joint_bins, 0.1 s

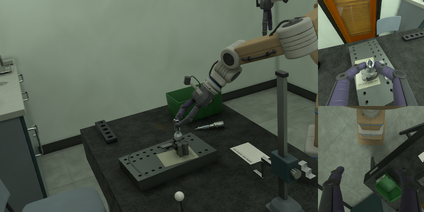R joints 125 -11 -89 90 -84 34 103, 284 15 309, 0 0 -100, 0 100 0, 126, tips 0 -74 146, 0 74 147. L joints 79 76 -96 103 -36 -45 -141, 491 563 152, 66 39 -64, 51 -86 0, 14, tips 0 14 146, 0 -17 146. Torso joints 582. Camera 30 1615 698, 41 -83 -39, -91 -39 -13

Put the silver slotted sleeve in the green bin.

128 128 128 128 128 128 128 255 128 128 128 128 128 128 131 129 130 130 122 129 130 1 128 128 128 128 128 128 128
